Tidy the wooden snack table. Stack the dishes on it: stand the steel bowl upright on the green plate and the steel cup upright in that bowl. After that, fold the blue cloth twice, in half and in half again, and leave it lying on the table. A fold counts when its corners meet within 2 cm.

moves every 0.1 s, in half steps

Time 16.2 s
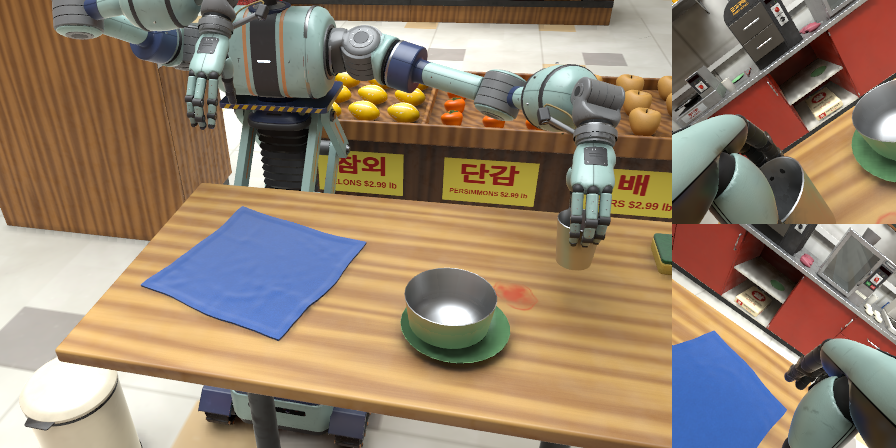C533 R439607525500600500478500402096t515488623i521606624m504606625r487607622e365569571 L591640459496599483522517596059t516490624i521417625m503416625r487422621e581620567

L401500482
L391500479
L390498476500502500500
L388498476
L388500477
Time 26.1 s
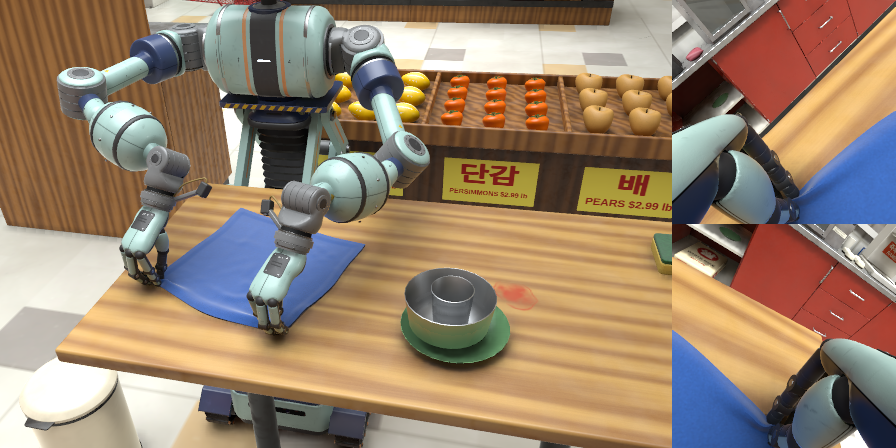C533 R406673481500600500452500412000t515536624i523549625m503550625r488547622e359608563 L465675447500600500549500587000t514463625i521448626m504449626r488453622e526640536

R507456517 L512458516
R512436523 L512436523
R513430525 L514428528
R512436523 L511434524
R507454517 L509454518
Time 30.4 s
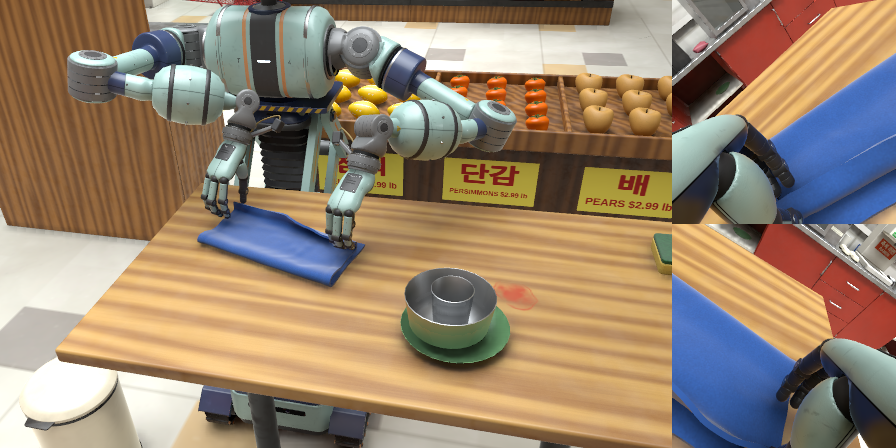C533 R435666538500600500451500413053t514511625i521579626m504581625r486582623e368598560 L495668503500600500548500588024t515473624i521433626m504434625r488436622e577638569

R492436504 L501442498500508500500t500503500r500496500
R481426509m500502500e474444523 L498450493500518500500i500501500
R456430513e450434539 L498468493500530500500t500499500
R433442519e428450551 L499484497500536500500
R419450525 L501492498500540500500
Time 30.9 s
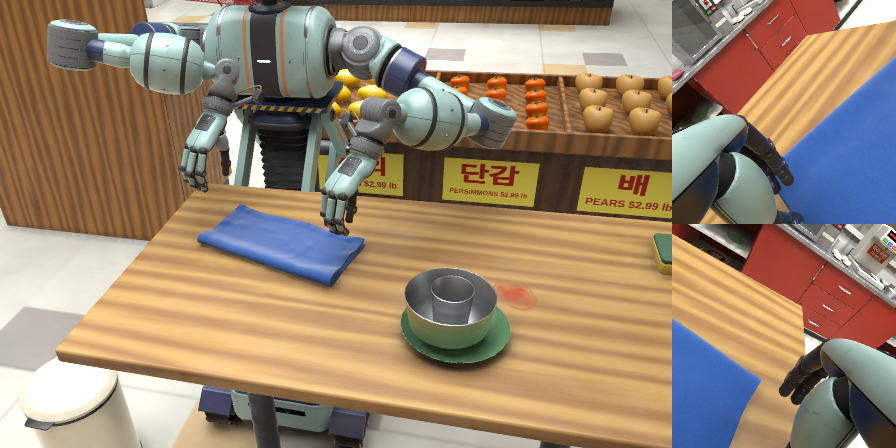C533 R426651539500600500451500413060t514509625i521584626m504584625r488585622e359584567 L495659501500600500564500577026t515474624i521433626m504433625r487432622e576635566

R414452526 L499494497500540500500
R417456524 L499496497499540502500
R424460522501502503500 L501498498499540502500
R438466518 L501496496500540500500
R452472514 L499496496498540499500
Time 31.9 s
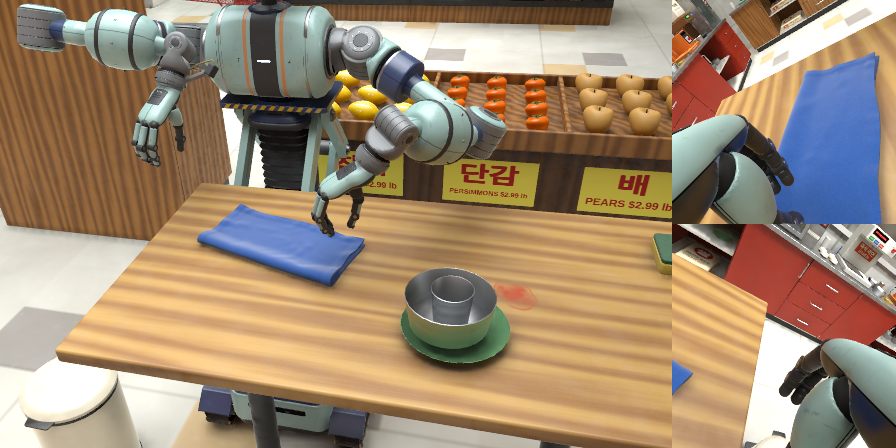C533 R402639545500600500451500413060t514509625i521584626m504584625r488585622e335580588 L494658498500600501599500512026t515473624i521433626m504433625r487432622e569637558

L499498496500540500500
L499498496498540499500
L499500496498538499500
L499500496500538500500
L499498496500540500500
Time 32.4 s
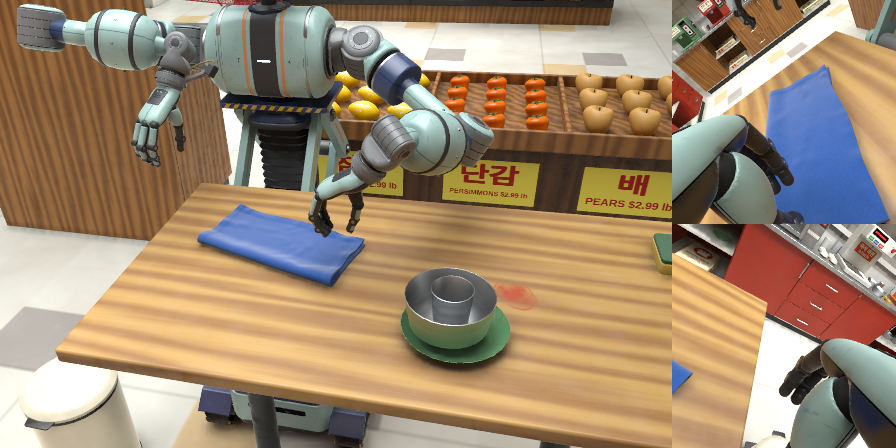C533 R402639545500600500451500413060t514509625i521584626m504584625r488585622e335580588 L494658496500600500597500477026t515473624i521433626m504433625r487432622e561638551

L497498495500540500500
L497498497500538500500
L499500497500532500500e456490467
L501498498498526499500e467482473
L500498500
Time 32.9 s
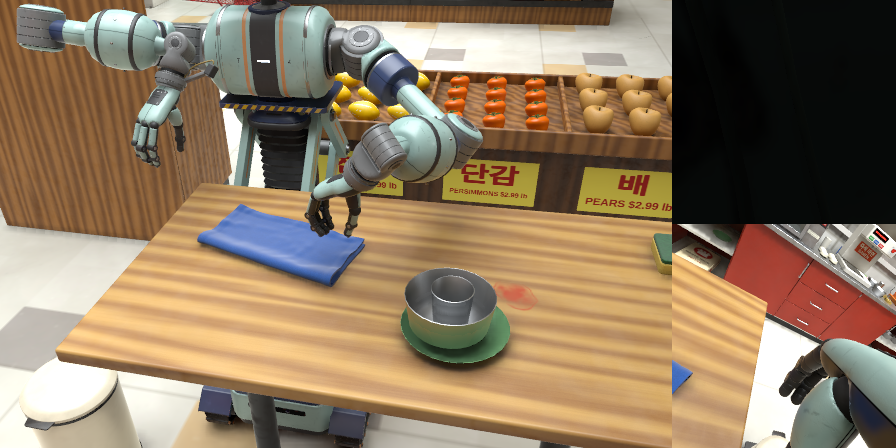C533 R402639545500600500451500413060t514509625i521584626m504584625r488585622e335580588 L493658494500600500586500450026t515473624i521433626m504433625r487432622e554635545

L501498503500504500500
hold
L501500504500500500500
hold
hold
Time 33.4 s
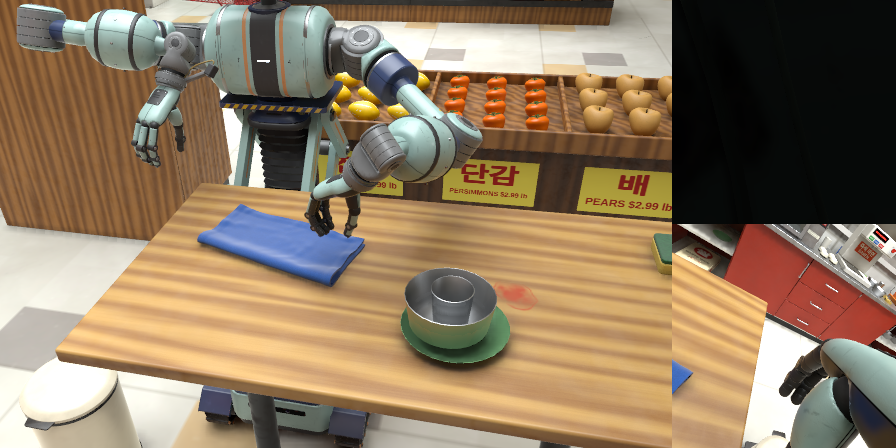C533 R402639545500600500451500413060t514509625i521584626m504584625r488585622e335580588 L493659494500600500586500449026t515473624i521433626m504433625r487432622e553635545

L501510503
L503534505
L504556508500498500500
L504566508
L503560505497498501500
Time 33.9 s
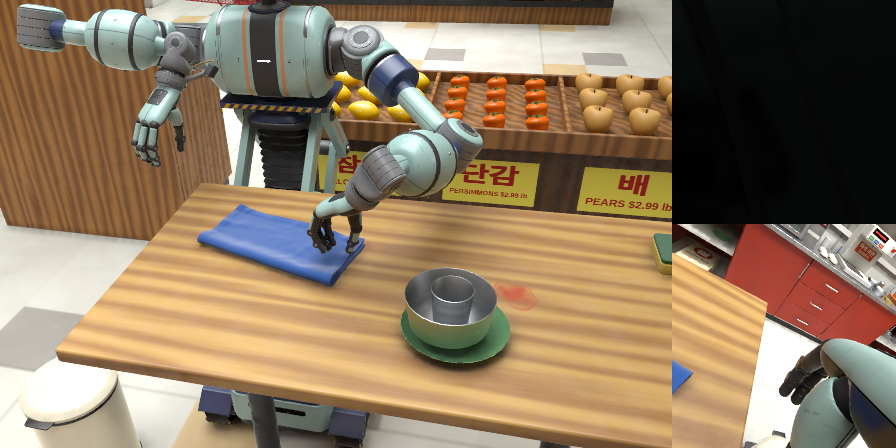C533 R402639545500600500451500413060t514509625i521584626m504584625r488585622e335580588 L494668495500600500587500450026t515473624i521433626m504433625r487432622e555639547

L501550504
L499534504
L499518504
hold
L501506503
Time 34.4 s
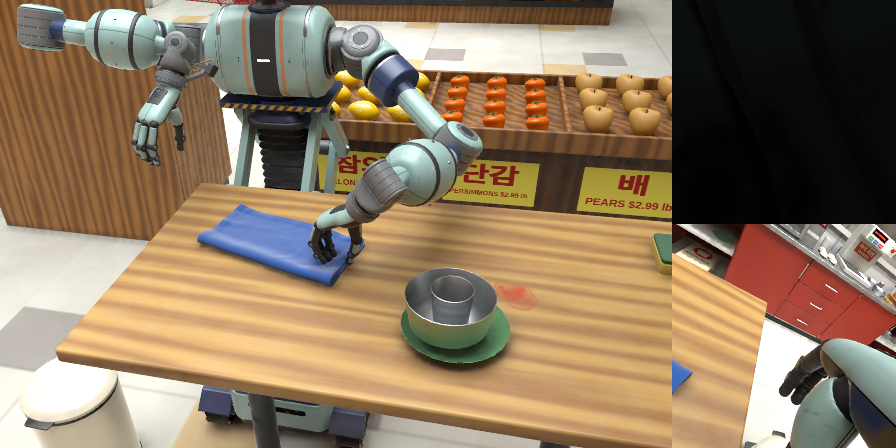C533 R402639546500600500451500413060t514509625i521584626m504584625r488585622e335580588 L493675495499600499587500450024t515473624i521434625m504434625r487432622e555642549

Li501498500
Lm501498501
Li501497500
Li500497501m500497501
hold
L501504503t500496500i500501501m500502501r500504500
Lt500495500i500503501m500503501r500505500
L501504503t500495500i500504500m500504500r500506500
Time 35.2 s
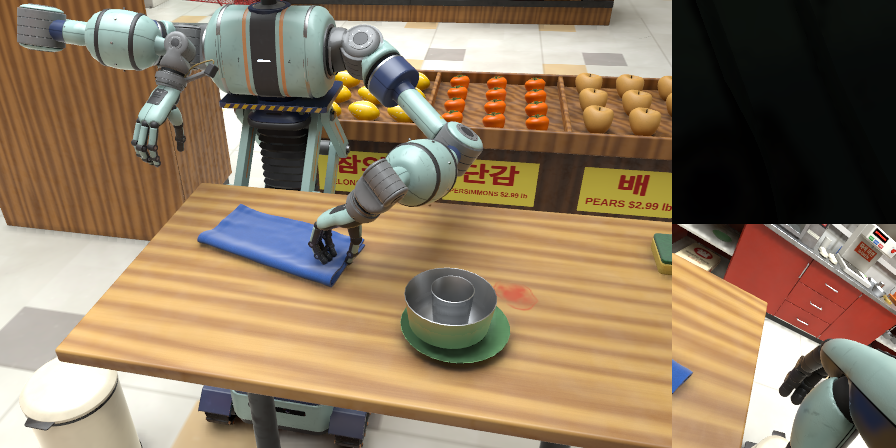C533 R402639546500600500451500413060t514509625i521584626m504584625r488585622e335580588 L493675495499600499587500450021t515471624i521435625m504435625r487435622e555642549

Lt500495500i500505500m500505500r500506500
L503504503t500495500i500506500m500505500r500506500
Lm500505500r500506500
Lt500495500i500506500m500505500r500506500
Lt500495500i500507500m500505500r500506500
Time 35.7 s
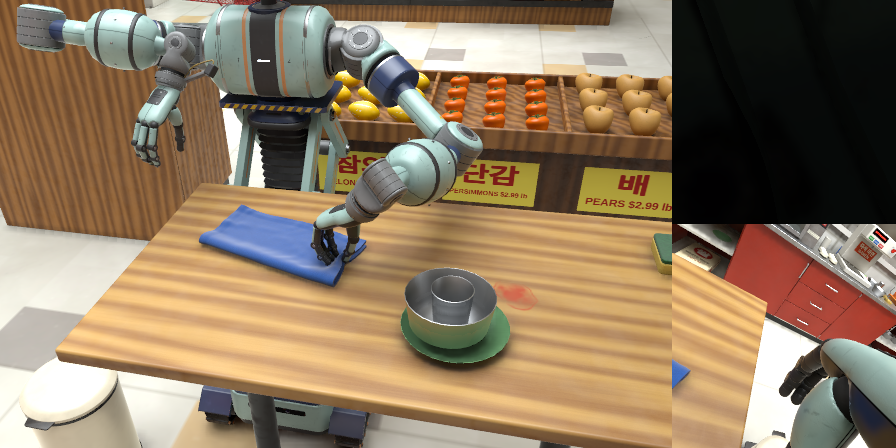C533 R402639546500600500451500413060t514509625i521584626m504584625r488585622e335580588 L493675495499600499587500450009t515465625i521441626m504441625r487444622e555642549

L504504501t500495500i500507500m500505500r500506500
L504504501t500494499i500508499m500505499r500506499
L504504501t500492500i500502499m500506500r500506499
Lt500493499m500506499
Lt500496499m500506500
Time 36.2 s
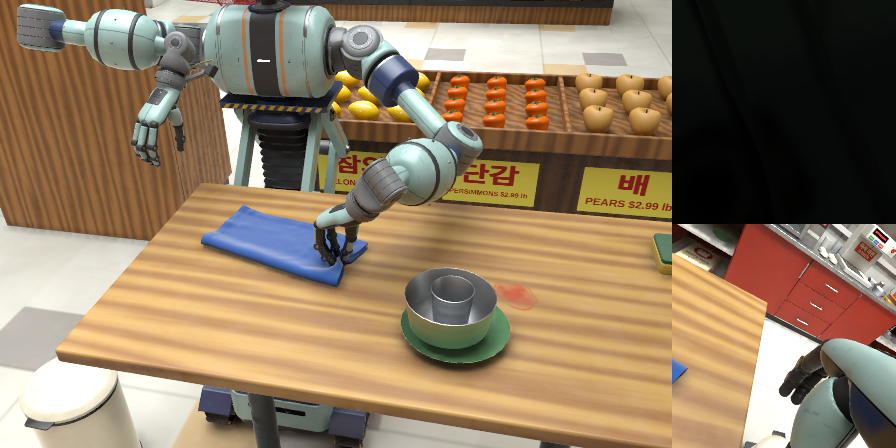C533 R402639546500600500451500413060t514509625i521584626m504584625r488585622e335580588 L493675495499600499587500450003t515462626i521444626m504445627r487452622e555642549

Lt501492497i500506498m500503498
L501502503t501485495i499510497m500504497
Lt502478492i499512496m500506496
Lt502477492i499513496
hold
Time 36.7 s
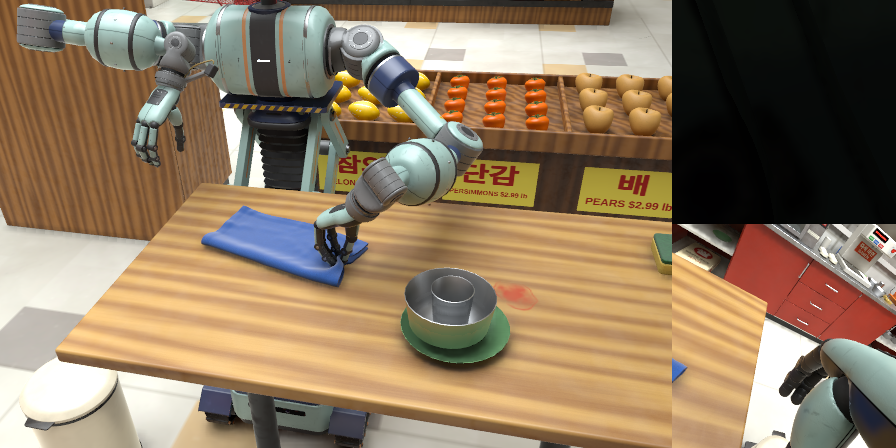C533 R402639545500600500451500413060t514509625i521584626m504584625r488585622e335580588 L493675495500600499587500450000t514461625i521446626m503446626r487453621e555642549

Li499512495
L501504503
hold
L499494504
L493476508
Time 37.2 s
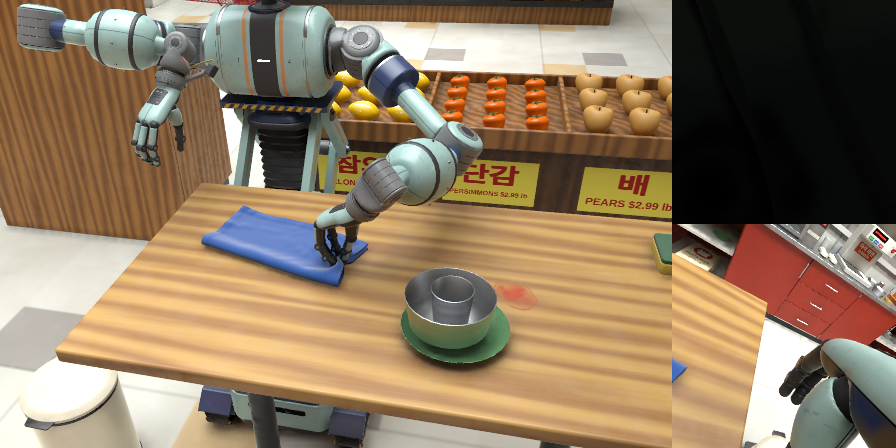C533 R402639546500600500451500413060t514509625i521584626m504584625r488585622e335580588 L494675495500600499587500450000t514461626i522446626m503446626r487453621e555642549

L488456513
L483438516
L481432515500500500500
L483436516
L488454511
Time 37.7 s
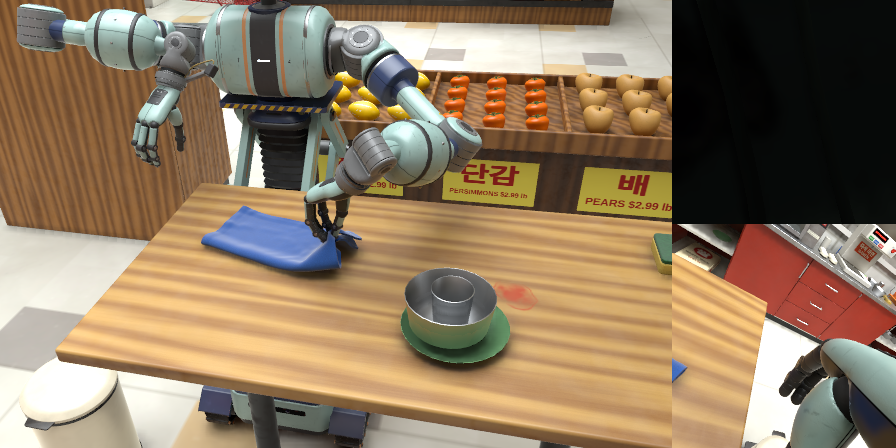C533 R402639546500600500451500413060t514509625i521584626m504584625r488585622e335580588 L489661498500600499587500450000t515460625i522446626m503446625r487453621e554638546

L494476506
hold
hold
hold
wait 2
L483480516
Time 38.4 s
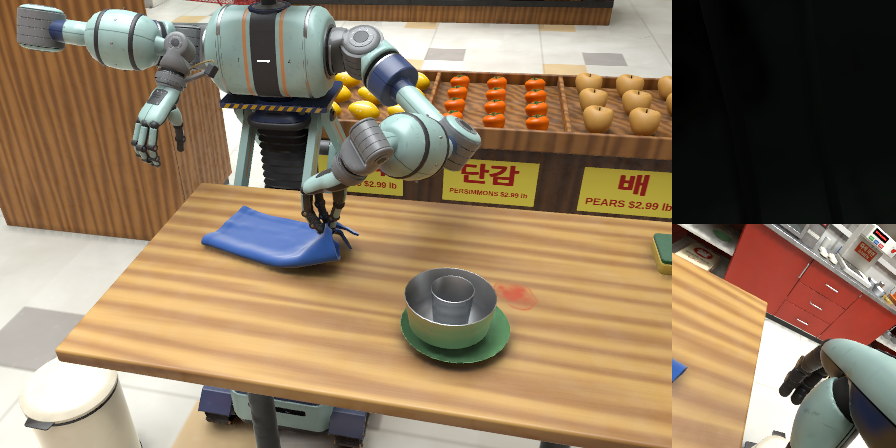C533 R402639545500600500451500413060t514509625i521584626m504584625r488585622e335580588 L488658498500600500587500450000t515460625i522446626m503446625r487453621e553637545

L461464525
L441458536
L430464543
L425474546
L422486547502500501500
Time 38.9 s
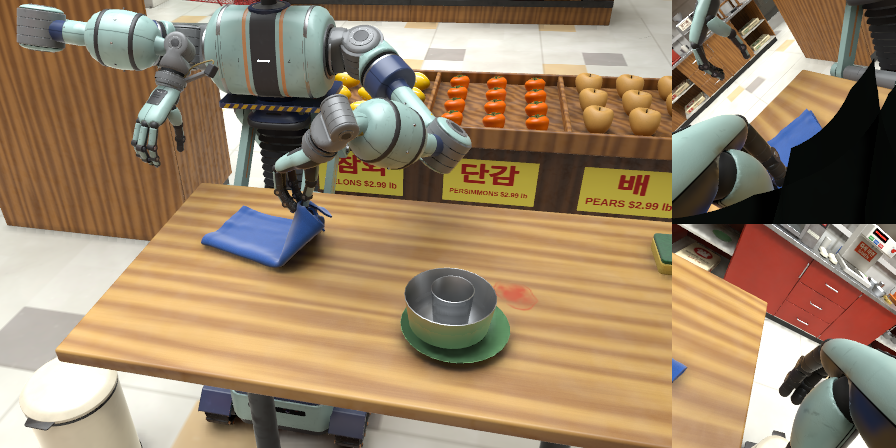C533 R402639545500600500451500413060t514509625i521584626m504584625r488585622e335580588 L473650506500600499587500450000t515460625i522446626m503446625r487453621e547636541

L421494546
L421502546
L422516547
L425528546e451518489
L432542542
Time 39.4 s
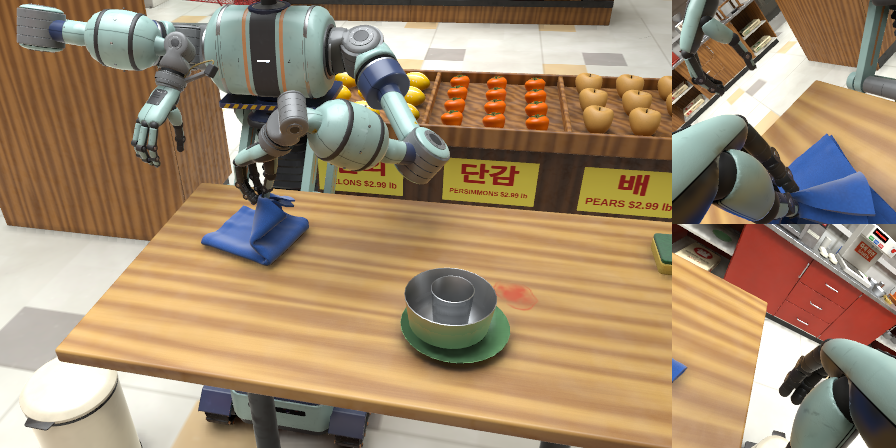C533 R402639545500600500451500413060t514509625i521584626m504584625r488585622e335580588 L452652518500600500587500450000t515460625i522446626m503446625r487453621e535640538

L438552537
L446560533
L453562529
L463554524
L471540518
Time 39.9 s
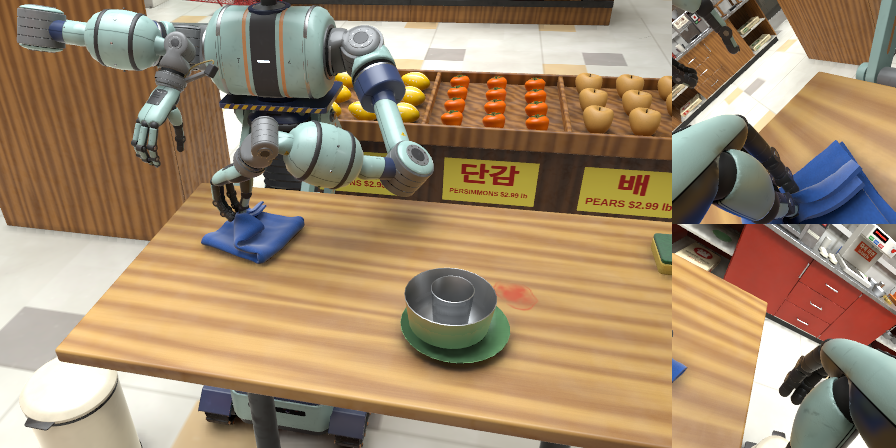C533 R402639545500600500451500413060t514509625i521584626m504584625r488585622e335580588 L439667525500600500587500450000t515460625i522446626m503446625r487453621e528648539

L486522510
hold
L501498503
hold
L499496502
L496486505
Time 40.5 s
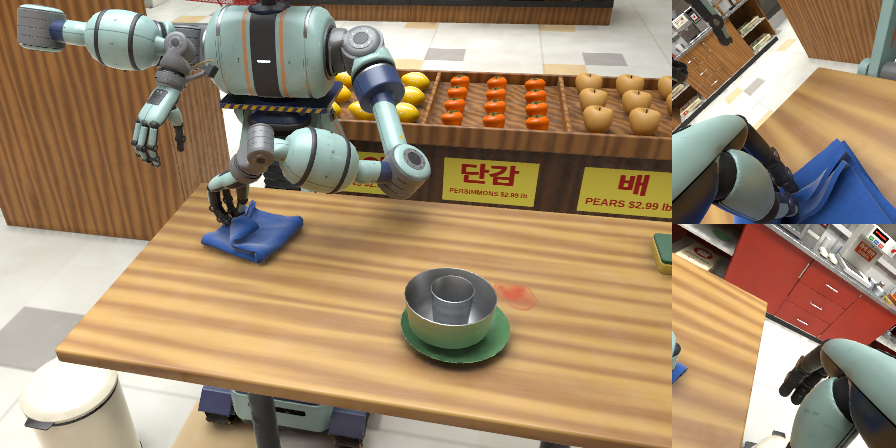C533 R402639545500600500451500413060t514509625i521584626m504584625r488585622e335580588 L437670526500600500587500450000t515460625i522446626m503447625r487453621e527649540

L494478506
L491480510
L488492511
L491508510
L494516506
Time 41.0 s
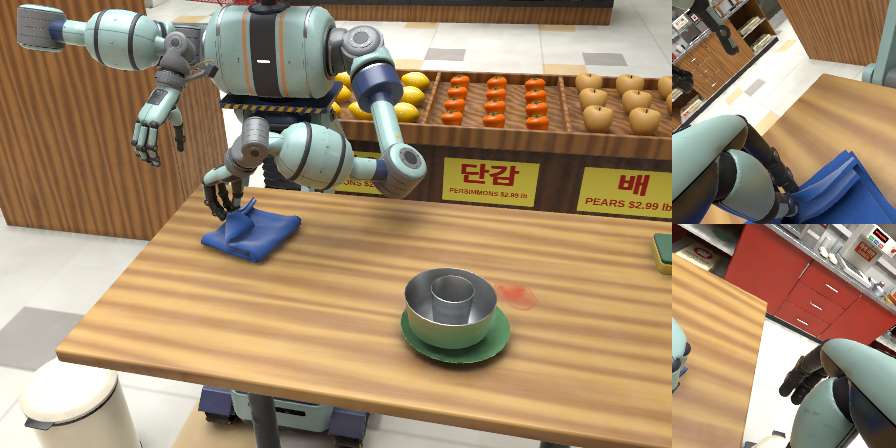C533 R402639545500600500451500413060t514509625i521584626m504584625r488585622e335580588 L434668528500600500587500450000t515460625i522446626m503447625r487453621e525649539

L499514504
hold
hold
hold
L501496503t502484494i499509497m501502499r500496501
Lt501505500i500490501m500487502r499484503
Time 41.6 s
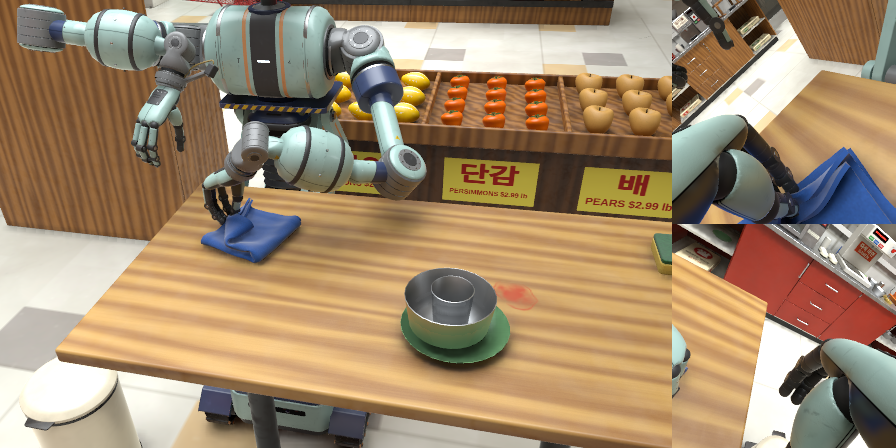C533 R402639545500600500451500413060t514509625i521584626m504584625r488585622e335580588 L434670528500600500587500450000t515460625i522445626m503446625r487452621e525649539

L499496502t500529500i500471501m500468501r498467502
L499496502t500538500i499468500m500464500r499462500
Lt500533499i499475499r501472498
L501492504i499486498
L501476504r501494499
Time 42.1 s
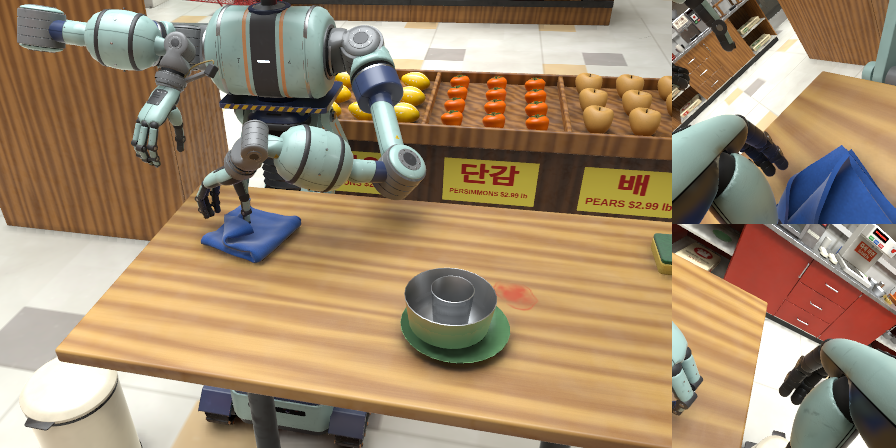C533 R402639545500600500451500413060t514509625i521584626m504584625r488585622e335580588 L434669528500600500587500450071t515496625i521412626m504409626r487411622e525649539

L501456503r501497499
L504434501
L509420499
L527418487
L547424477
